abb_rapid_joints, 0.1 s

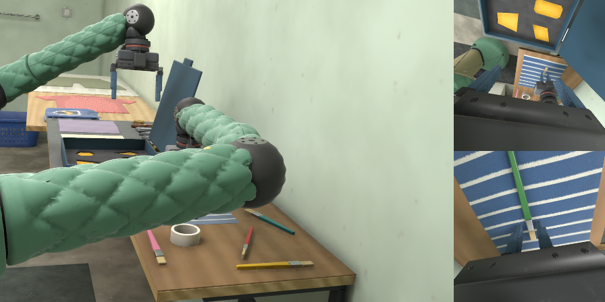R joints 95 -5 -90 80 -86 89 0, 696 363 30, 0 0 -100, -100 9 0, 28. L joints 93 78 -61 109 112 -114 -56, 597 536 252, -2 -21 -98, 100 -9 0, 110. Torso joints 483. Camera 215 -846 476, 43 87 -24, 90 -41 11
T_ROB_R: MoveAbsJ [95.1,-5.2,-89.6,79.5,-85.6,89.3,-0.1], vmax, fine, tool0;
T_ROB_R: g_MoveTo 27.7;
T_ROB_L: MoveAbsJ [93.2,77.7,-61.4,109.1,112.2,-113.8,-55.9], vmax, fine, tool0;
T_ROB_L: g_MoveTo 110.0;
Set_torso [483.0];

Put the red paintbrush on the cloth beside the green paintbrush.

T_ROB_R: MoveAbsJ [95.8,-3.3,-89.0,81.2,-84.9,90.0,1.6], vmax, fine, tool0;
